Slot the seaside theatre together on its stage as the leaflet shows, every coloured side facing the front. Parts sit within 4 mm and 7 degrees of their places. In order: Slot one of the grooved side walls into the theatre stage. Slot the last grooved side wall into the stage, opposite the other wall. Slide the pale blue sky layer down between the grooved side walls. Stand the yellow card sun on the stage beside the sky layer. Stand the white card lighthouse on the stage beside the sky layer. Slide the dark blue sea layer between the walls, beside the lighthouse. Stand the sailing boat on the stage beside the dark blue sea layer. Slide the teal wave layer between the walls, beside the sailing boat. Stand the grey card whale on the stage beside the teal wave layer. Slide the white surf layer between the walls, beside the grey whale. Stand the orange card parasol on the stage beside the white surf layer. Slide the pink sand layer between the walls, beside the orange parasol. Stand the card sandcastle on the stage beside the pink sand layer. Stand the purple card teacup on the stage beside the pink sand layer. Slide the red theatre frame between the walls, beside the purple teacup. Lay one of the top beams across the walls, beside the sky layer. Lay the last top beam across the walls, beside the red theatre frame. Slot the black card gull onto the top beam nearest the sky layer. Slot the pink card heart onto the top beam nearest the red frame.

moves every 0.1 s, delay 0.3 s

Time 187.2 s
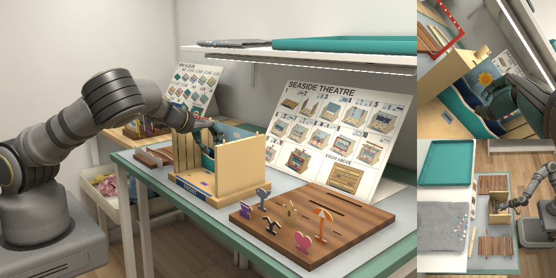C517 R501580502535593514574464557022t513522604i518557605m503557605e459526402

R529473447500500504500e481511462
R533484444500501505500e485516466
R535495444500500506500e489521470
R535509445500500507500e494525474
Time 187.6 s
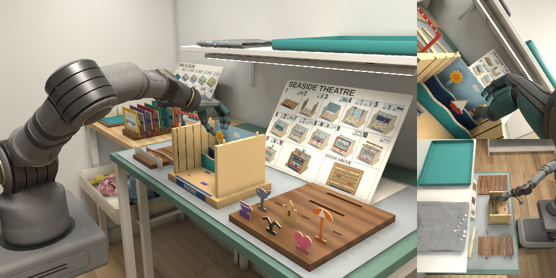C517 R506564488534593514574465557022t513522604i518557605m503557605e449523390

R534521447500500507500e497527478
R529533451499500507500e498528480
R525541455499500506500e498529482
R519546461e497526485
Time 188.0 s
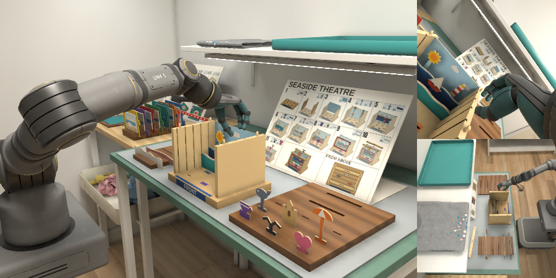C517 R518561469527595514577470557022t513522604i518557605m503557605e445530379

R514547468500500503500e496526486
R509543477e497521490
R505538485e498517493
R502530493e499511496
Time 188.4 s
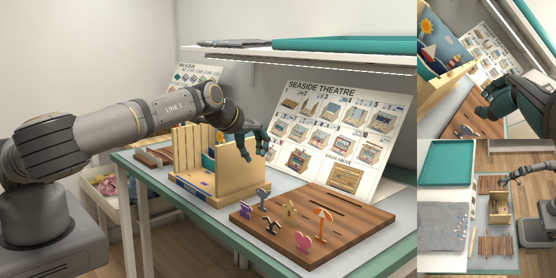C517 R526574452520597514578475557022t513522604i518557605m503557605e444540372

R501522497e500507498
R500512500e501504499
hold
R500501501
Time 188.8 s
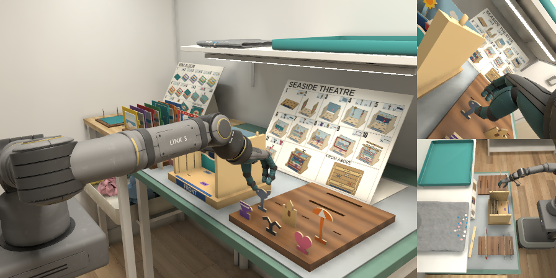C517 R529588446519597514579477557022t513522604i518557605m503557605e443546369

hold
hold
Rt501513500i500492500m500491500
R500500500t502516499
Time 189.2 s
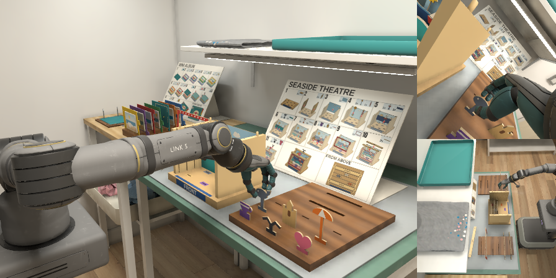C517 R529591446519597514579477557022t513522604i518557605m503557605e443547369

Ri500492500
Ri500495500
hold
Rt500505498i500496500m501498500
Rt500507497i500494499m501497499
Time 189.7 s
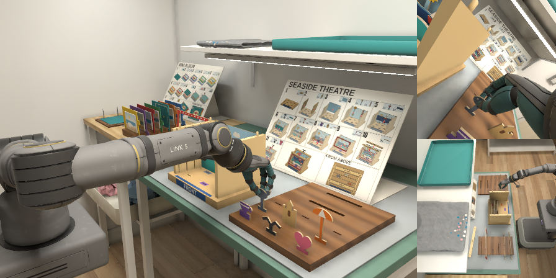C517 R529591445519597514579477557002t514535604i518550605m503549605e443547369

Rt499508496i499493498m501496499
Rt499509495i499492497m501496498
Rt499510494
Rt500512494m499496497
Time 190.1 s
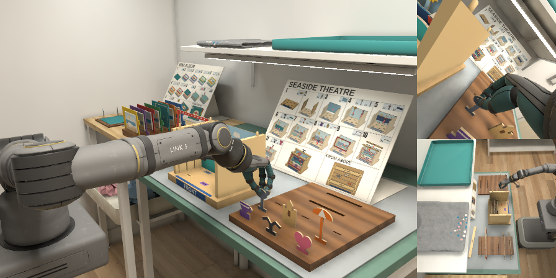C517 R529591445519597514579477557000t514536604i518548606m504549606e443547369

hold
hold
R501499500
R501497500
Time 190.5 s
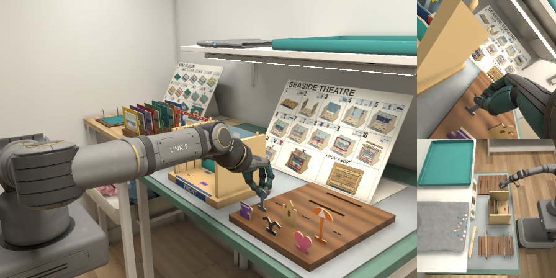C517 R529591445519597514579477557000t513537602i518547606m504548605e443547369

R501494500
R500491501
R500488500
R500488500
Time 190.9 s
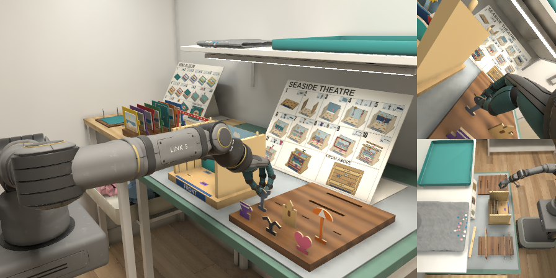C517 R529591445519597514579477557000t513537602i518547606m503548605e443547369

R500492500
hold
hold
hold
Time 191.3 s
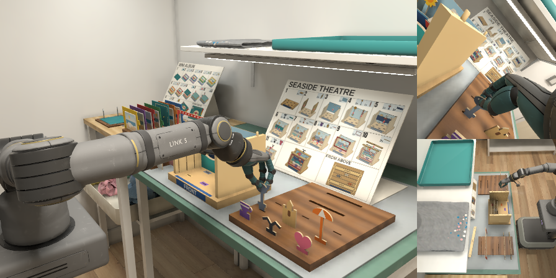C517 R529587445519597514579477557000t513537602i518547606m503548605e443546369

R500487501
R500474503
R498457507501500500500e500487505
R495448513502500501500e502486507
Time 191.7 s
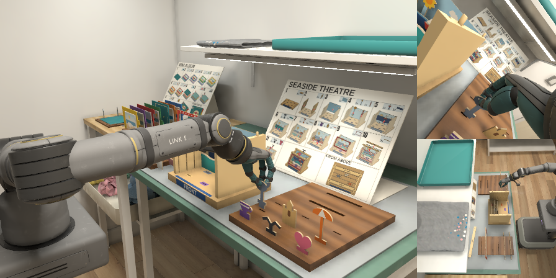C517 R529586445519597514579477557000t513537602i518547606m503548605e443545369

R491441521504499501500e503484509
R486440527505499502500e505482512
R480444534507499503500
R475451539508499503500
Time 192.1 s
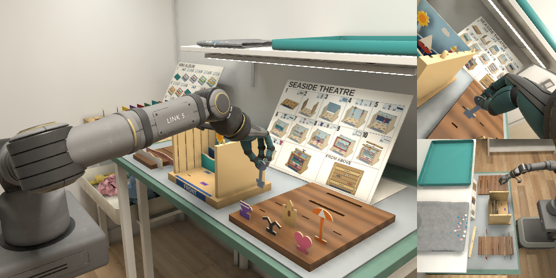C517 R528571448518597515579476556000t513537602i518547606m503548605e443541371

R468463544509498503500
R463476548509498503500
R461496550e500485511
R462514550504499501500e501484513
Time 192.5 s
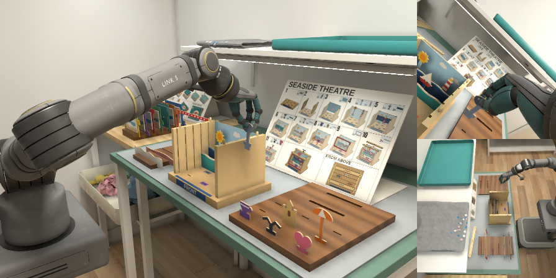C517 R521552460515596524579474555000t513537602i518547606m503548605e444535375

R466531548e503484516
R470542546e505482521
R476549543e509484526
R481551541e514488530
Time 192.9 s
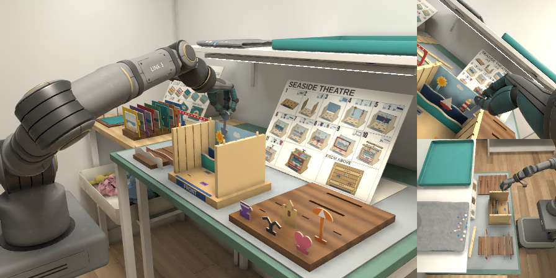C517 R509550476513594530579472555000t513537602i518547606m503548605e444528379

R486548537e519494531
R490544532e521501529
R493536526e521507525
R496529520
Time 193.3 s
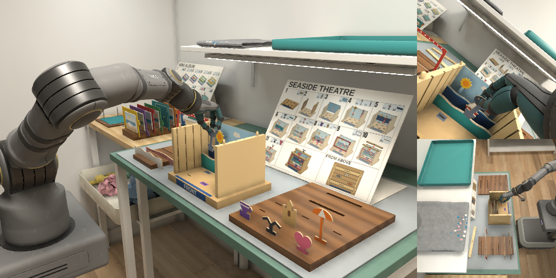C517 R499568493513594531579471555000t513537602i518548606m503548605e447523388

R498522513
R500518506
R500514502
R500512500
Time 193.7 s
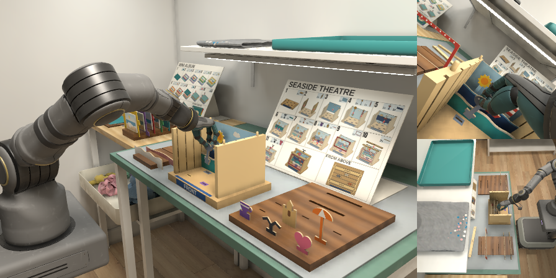C517 R497581502513594531579471555000t513537602i518548606m503548605e454524397

hold
R501504500
R501501500
hold
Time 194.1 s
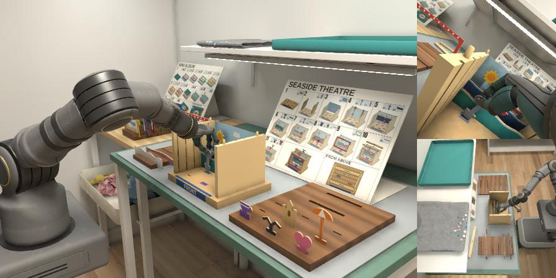C517 R497586503513594531579471555000t513537602i518548606m503548605e457527398

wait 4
R501500501
hold
R501501501
R500502501
R500502500
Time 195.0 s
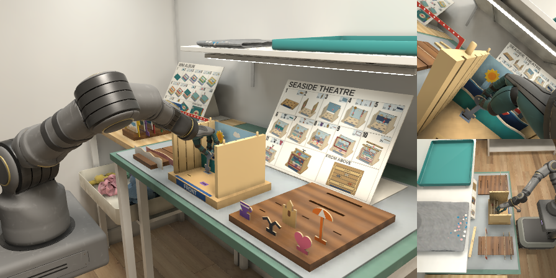C517 R497587503513594531579471555000t513537602i518548606m503548605e458528398

R501502500
R501502498
R500502499499500498500
R498503500497500496500
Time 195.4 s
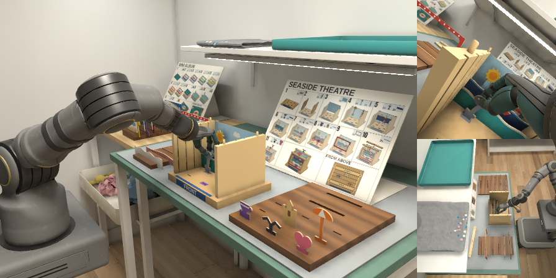C517 R497587504513594531579471555000t513537602i518548606m503548605e458528399

R496504503495499494500
R496504504495499493500
R495505504495499493500
R497504503495500494500
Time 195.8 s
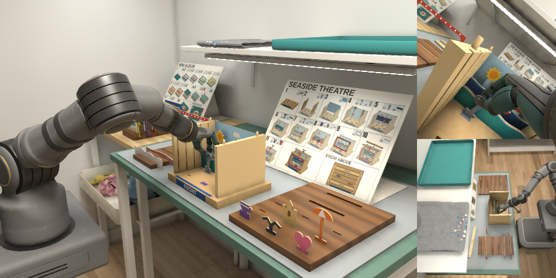C517 R497588503515594529578470555000t513537602i518548606m503548605e459528399

R498504503
R499502502498500498500
hold
R500501500499500500500
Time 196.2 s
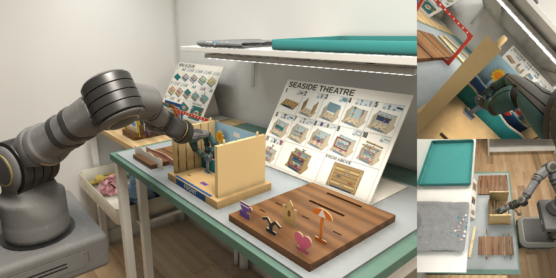C517 R495590505523595523575468558000t513537602i518548606m503548605e459527402

hold
hold
hold
Rt500496500i500508500m500504500
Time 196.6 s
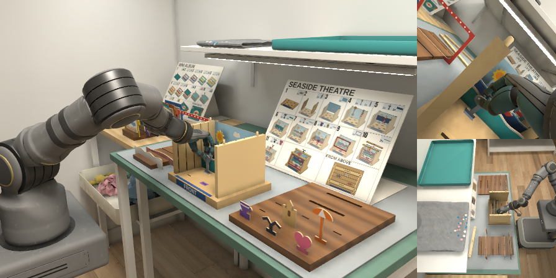C517 R495590505524595522575468558000t513538602i518548606m503548605e460527404

Rt500494500m500506500
Rt499492500i500508500m500506499
Rt499496501i500503500m500502500
Rt500501500i501500499m500498500
Rt500503500i501496499
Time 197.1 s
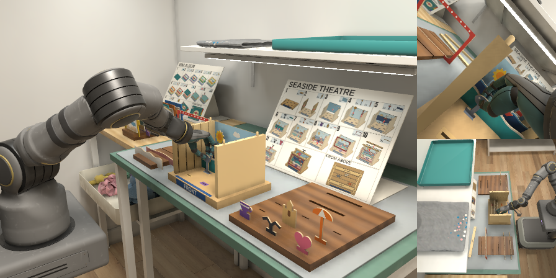C517 R495591505523595522575468558005t513534602i518553606m503552605e460527404

Rt500503500i500493499m500497500
Rt500500501i500496500
Rt500497502i499500501m500499501
Rt500496502
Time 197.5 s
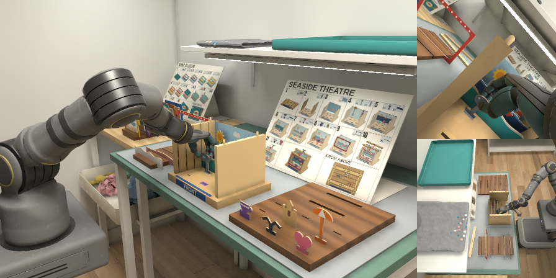C517 R495591505523595522575468558005t513534602i518551605m503552604e460527404

hold
hold
Rt500499500
R500498500t500496501i500502500m501502500
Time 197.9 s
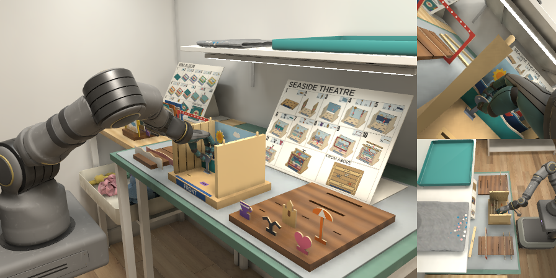C517 R495591505523595522575468558007t512531604i517550606m503550605e460527404

R500489499t500494500i500504500m501504500
R499477499
R498464500
R496455502
R492447506i500501500
R486444511
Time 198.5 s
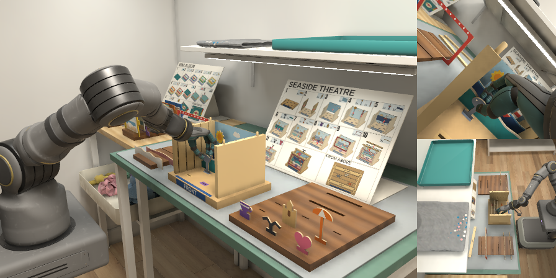C517 R495587505523595522575468558015t512525604i517553606m504553605e458525403

R476450520499500501500
R467462528499501501500e492485523
R459484535499501501500
R456505537499501501500
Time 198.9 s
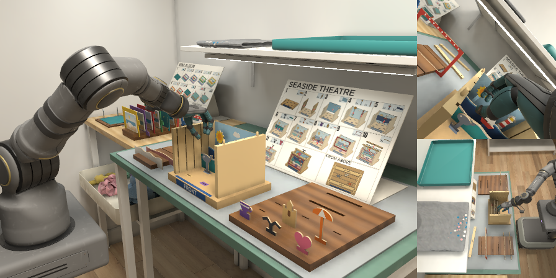C517 R493570506523595522575468558017t512524604i517554606m504554605e451517403

R456522537498501501500
R457532535498501501500e500498547
R459538532498501501500e502504548
R460541529e504510548
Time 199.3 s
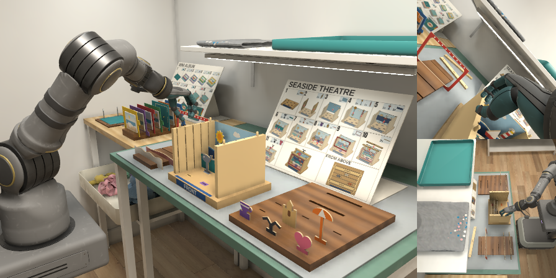C517 R480562517522595520576470558017t512524604i517555606m504554605e449512413

R461542528498501502500e503514549
R461543526498501502500e503518549
R462541524498501502500e501521547
R465539520498501501500
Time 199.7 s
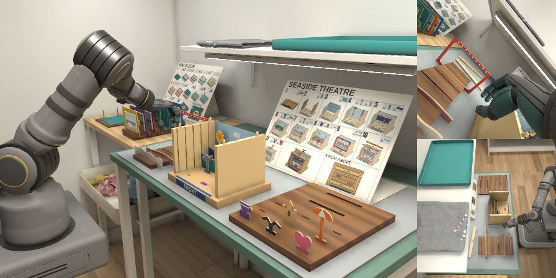C517 R465575529522596518577472558017t512524604i517555606m504554605e450513430

R472534515498501501500
R480530510499501501500
R488524505
R495519502
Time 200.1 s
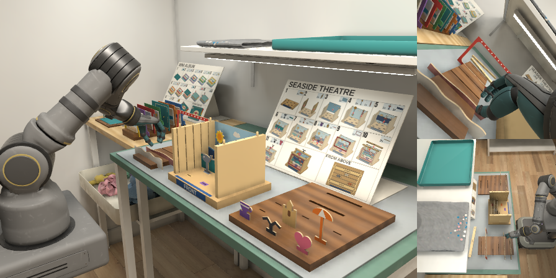C517 R452589538520597515578475557017t512524604i517555606m504554605e450519447

R499511500
hold
hold
hold
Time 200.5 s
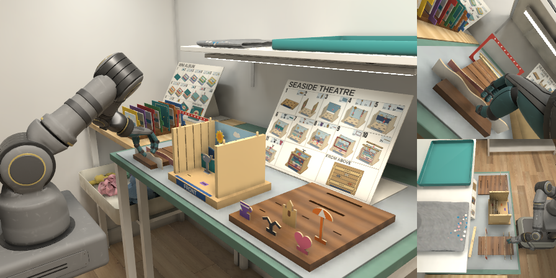C517 R446599541519597514579476557017t512524604i517555606m504554605e450524454

Rt501505501i500494500m500494500
Rt502514499i500492500
hold
hold
hold
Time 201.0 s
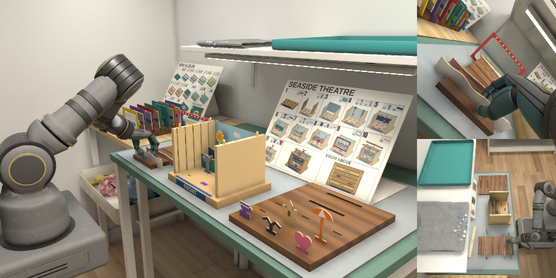C517 R446600541519597514579476557016t512525604i517554606m504553605e450525455

Rt500506498i500497499m499498500
Rt500508496i501495498m499497499
Rt500509495i501494497
Rt501510495i500493497m500496498
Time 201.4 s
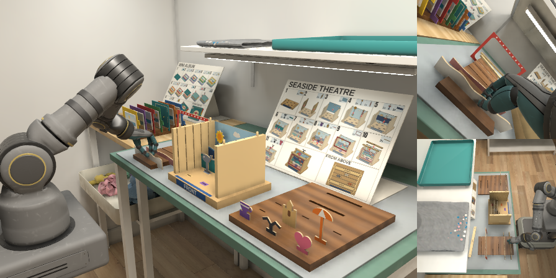C517 R446600541519597514579476557001t514535604i517548606m504549606e450525455

Rt501511495i499492497
Rt500512495i498491497m501495497
hold
hold
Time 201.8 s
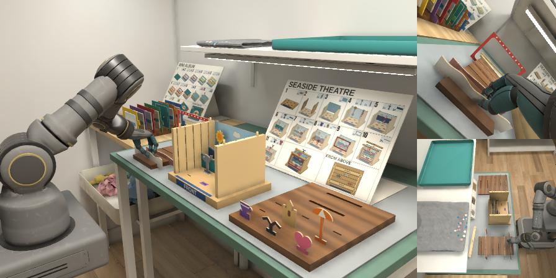C517 R446600541519597514579476557000t514537603i519548605m503548606e450525455

hold
R500497499
R500493499
R500490500
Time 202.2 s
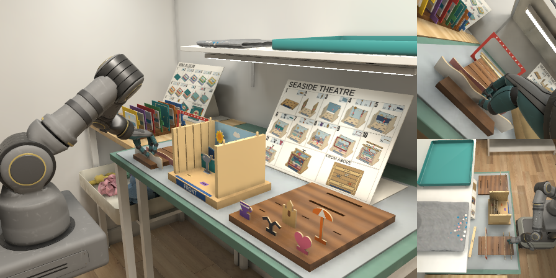C517 R446600541519597514579476557000t513537603i518547605m503548605e450525455

R501488500
R501487500
R501490499
hold
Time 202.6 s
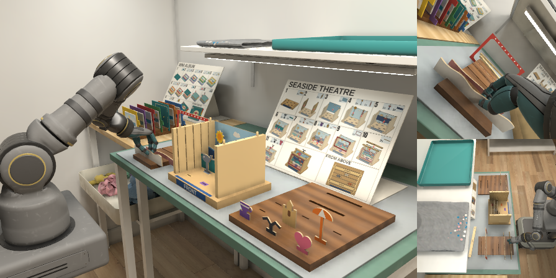C517 R446598541519597514579476557000t513537603i518547605m503548605e449524454

hold
hold
R501489494e502496492
R502478488
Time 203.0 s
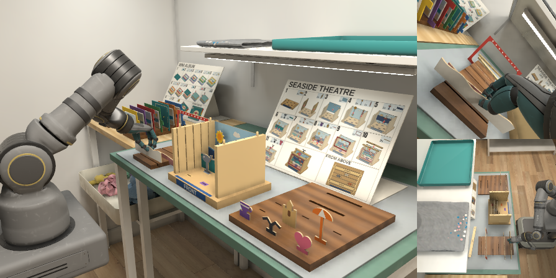C517 R446595541519597514579476557000t513537603i518547605m503548605e449522453

R505464477
R508457468
R512451461499500500500e493471446
R516450458499499500500e494477441
R521451457e498486438
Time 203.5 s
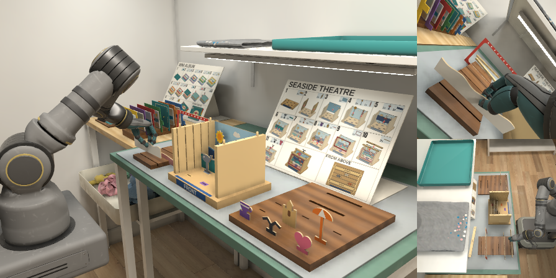C517 R447589537519597514579476557000t513537603i518547605m503548605e449519448

R527453457e503496439
R534456458499500500500e508506441
R541460460
R548466462499500500500
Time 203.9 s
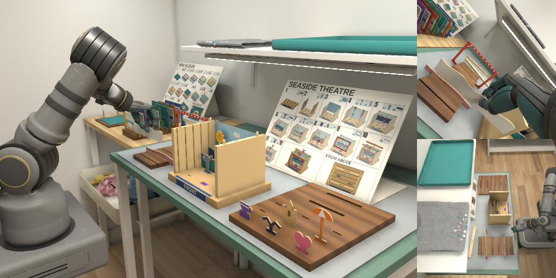C517 R451572524519597514578476558000t513537603i518547605m503548605e447510428

R553473464
R558481466
R561488468
R561496470e507523473
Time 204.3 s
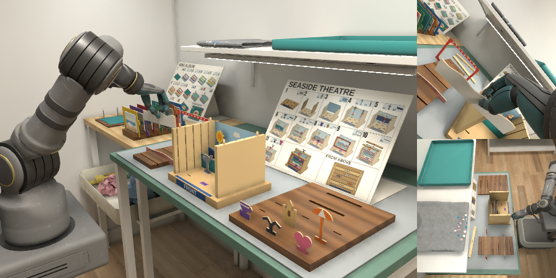C517 R464558510519597513578477558000t513537603i518548605m503548605e450513408

R559502472
R553506475500500499500
R546509478
R534511483
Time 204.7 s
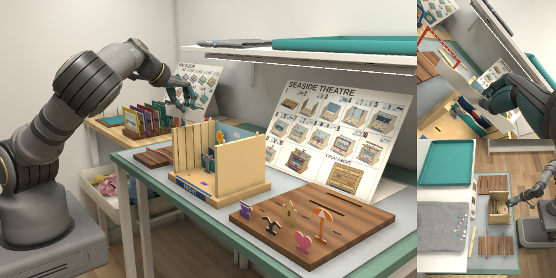C517 R484553498519597513578477558000t513537603i518548605m503548605e452521396

R523513488
R513514494500500500500
R505513498
R502509500
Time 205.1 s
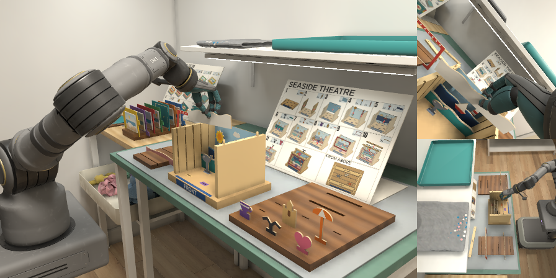C517 R501556490519597513578477559000t513537603i518548605m503548605e453527391

hold
hold
hold
hold
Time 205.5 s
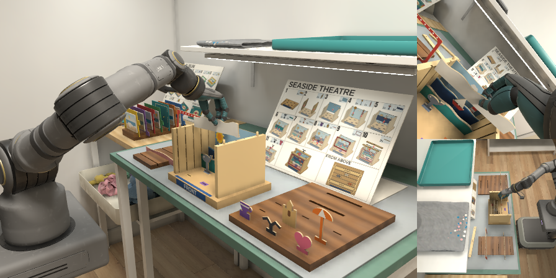C517 R504560488519597513578477559000t513537603i518548605m503548605e454529390

R500500500
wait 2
R500500500500499501500
R499501501501498502500
R498501503
R497501504
R497500503e502501502
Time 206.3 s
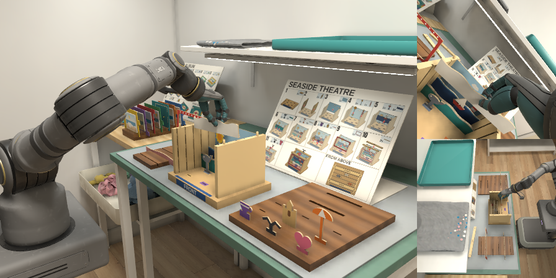C517 R504561488519597513577477559000t513537603i518548605m503548605e454529390

R497500502e502502501
R498500500
R498500499
R498500498
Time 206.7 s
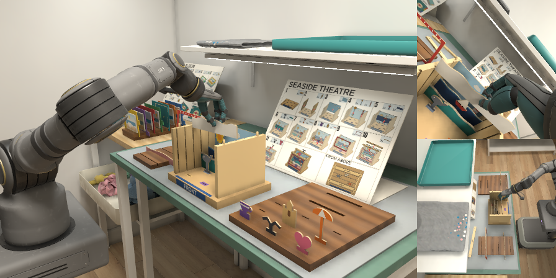C517 R503561489517597514577478560000t513537603i518548605m503548605e454529390

R498500499
R498500501
R499500504
R500500505
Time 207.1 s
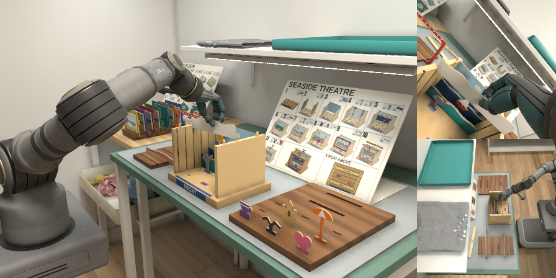C517 R502561489517597514577477560000t513537603i518548606m503548605e454530389

R501502504501500501500
R502504501503499503500
R503507499505499504500
R504506497
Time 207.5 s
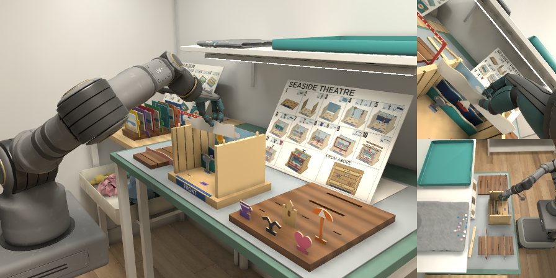C517 R502561490517597514577478560000t513537603i518548606m503548605e454530390

R504503496
hold
R501500498500501500500
R500500498
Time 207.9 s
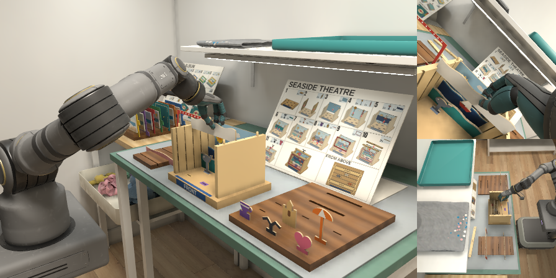C517 R502563490514597519577478559000t513537603i518548606m503548605e455532389

R499500498500502500500
hold
R499501499
R500503500
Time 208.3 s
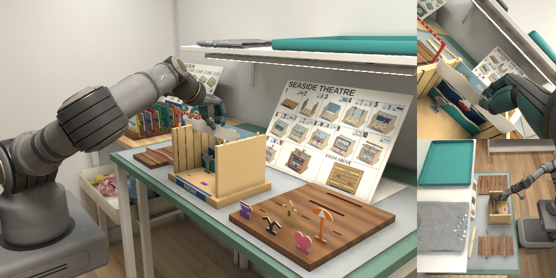C517 R503563489514597519578478559000t513537603i518548606m503548605e455532388

R501504501500499500500
hold
hold
R500500500
